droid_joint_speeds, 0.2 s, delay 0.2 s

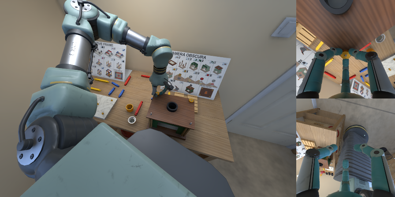R joints 4 124 -8 108 -68 89 -19, 336 -428 322, 0 29 -96, -100 0 0, 49, tips 0 -33 147, 28 16 147, -28 16 146. L joints 118 43 -125 117 -101 81 -132, 438 224 179, 0 0 -100, -99 -10 0, 20, tips 0 18 146, 16 -9 146, -16 -9 146. Torso joints 328. Base. Head 35 50. Camera 88 43 598, 52 37 -77, 57 -82 0

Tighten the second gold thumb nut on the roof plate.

[0.00, 0.00, 0.00, 0.00, 0.00, 0.00, 0.00, 0.65, 0.000, 0.000, 0.000, 0.000, 0.000, 0.000, 0.000, 0.000, 0.000, 0.01, 0.00, -0.01, 0.00, 0.01, -0.01, -0.04, 0.83, 0.000, 0.021, 0.005, 0.027, -0.016, 0.006, -0.026, -0.012, 0.006, 0.000, 0.000, 0.000, 0.00, 0.00, 0.00]
